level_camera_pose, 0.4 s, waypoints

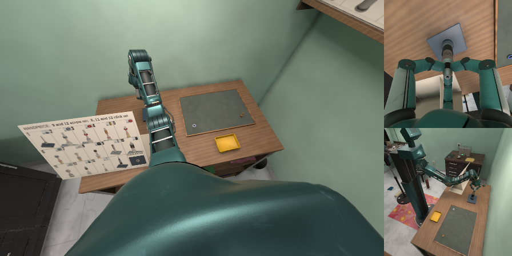R -251 512 514, 1 100 0, 76 -1 -65, 14, tips 0 -16 136, 13 7 136, -13 8 136. Base. Camera 1493, 0 86 52, 100 0 0
R437628379501600500576499435014t500500500i500500500m500500500 B500500500

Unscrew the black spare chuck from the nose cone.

R437628379500600500598500520000t500510493i486492489m513492490
